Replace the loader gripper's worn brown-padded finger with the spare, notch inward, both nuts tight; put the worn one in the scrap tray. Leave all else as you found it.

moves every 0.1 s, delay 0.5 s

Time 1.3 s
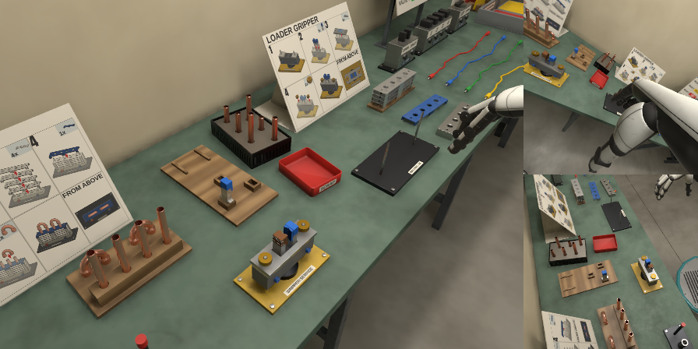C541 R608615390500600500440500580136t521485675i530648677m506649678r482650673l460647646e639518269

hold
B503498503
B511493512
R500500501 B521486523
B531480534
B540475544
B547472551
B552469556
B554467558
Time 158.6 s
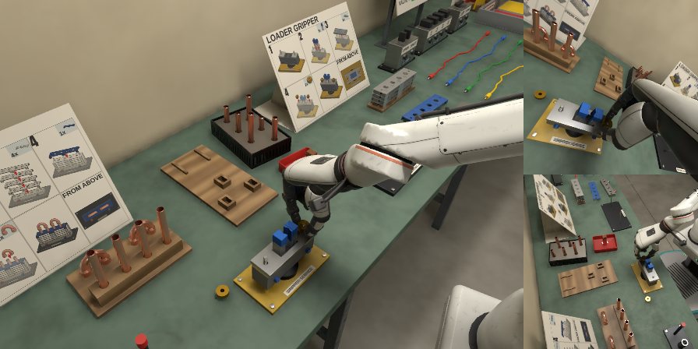C541 R524654391500600500443500582008t522545676i523587678m509562599r486557588l470556579e630544327

R500499499500513499500t509521494m500501497r500502497l500501498
hold
Rt511520494m500502498r500502499l500501499
hold
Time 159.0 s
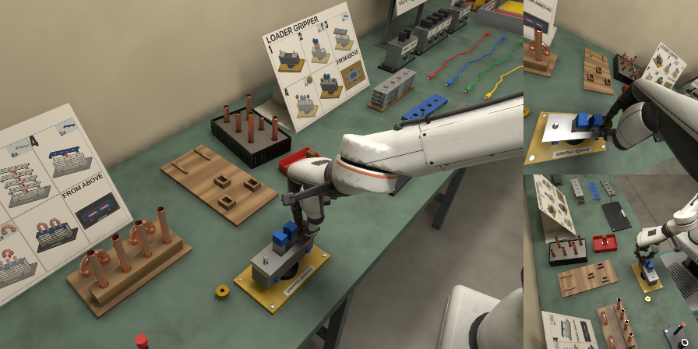C541 R524654391499600500474500597007t518546676i523587678m509562594r486558583l470558575e625543330

Rt509516496i501484495
Rt502505499i500494499m500499501
Rt499500500i500501500r500499500
Rt499499500i500501500
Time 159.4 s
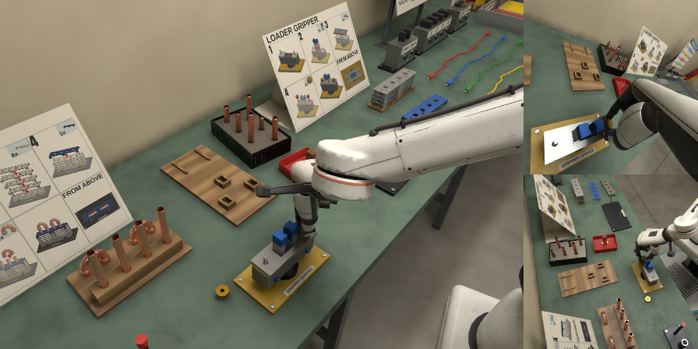C541 R523654391500600500495500600007t516546675i524587678m509563590r486559580l469559573e619543332

Rt500498500i500501500
Rt501497500i500501500
R501500500t502494500i500505499m500499502r500499502l500499502
Rt504493500i499508499m500499507l501497504
Rt504495501i498507500m500500508r500498508l501497508
Rt503497501i498503500m499500509l501499505
R501498500t502499501m499500508l501500503
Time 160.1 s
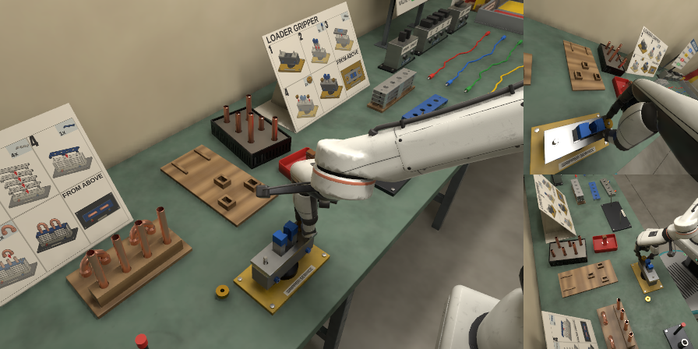C541 R523654391500600500494500600011t515544676i523590679m509563590r486559580l469560572e619543333

R501492500i500499500m500500503r500500503l501500502
R500485500t501501500i500498500m500500504r500500506l501499505
R500478500t501505499i500497499m500500502r500500505
R498475499500499500500t501501500i500498500m500500503
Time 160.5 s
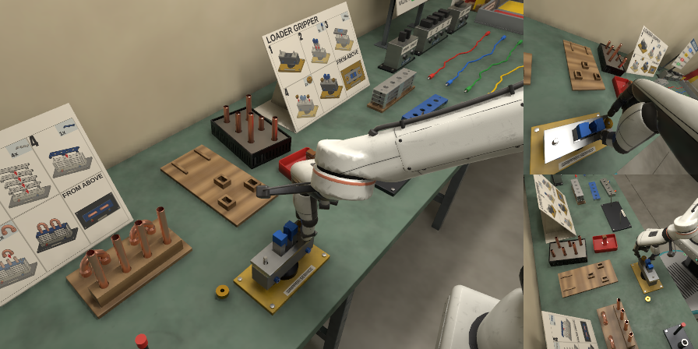C541 R523654391500600500494500600021t519537676i522598678m509562597r486557586l469556578e619543333

R489476493500493500500
R480483487500486499500t500498500
R476490484500483499500
R475496482499482500500
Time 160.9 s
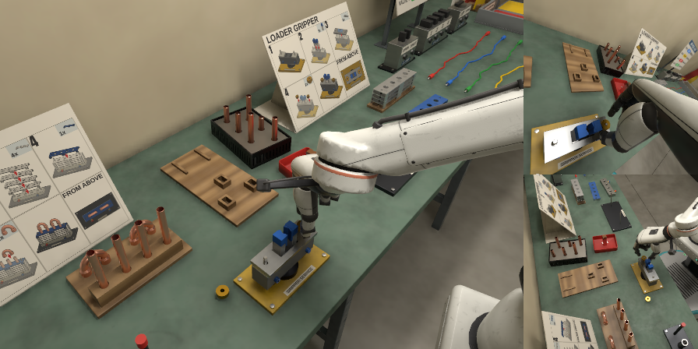C541 R523650391500600500494500600021t521537677i522597678m509561604r486557592l470556583e621543332

R476499482499482501500
R475501483500481501500
R475501483500481501500
R475501483499482501500
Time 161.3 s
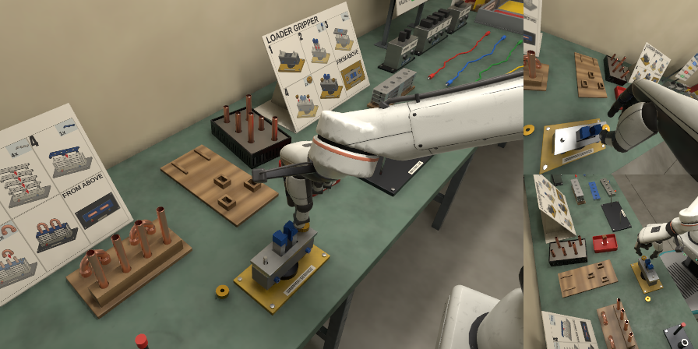C541 R517641387501600501480500598020t521538677i522596678m509561605r486557593l470556584e623543331

R475501482499482501500
R475504482499482501500
R475509483499482502500
R475517484499482502500
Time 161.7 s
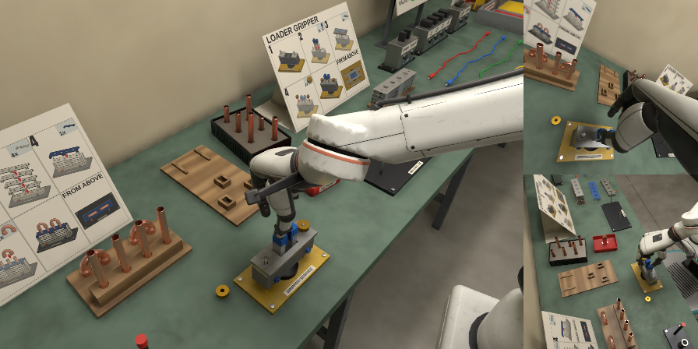C541 R506641379502600501454500589020t521537676i522596678m509561605r486557593l470556584e621543332

R476527486499483502500
R479536487499485501500
R487541491499489501500
R494540495499494502500
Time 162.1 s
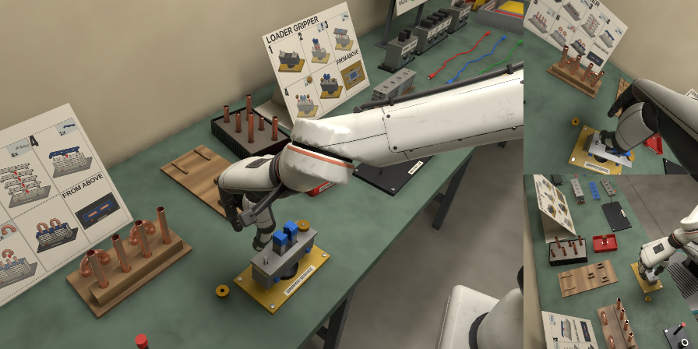C541 R494642372502600501432501573020t521537676i522596678m509561605r486557593l470556584e616543333

R499531498
R501520500
R502509500
R502503500
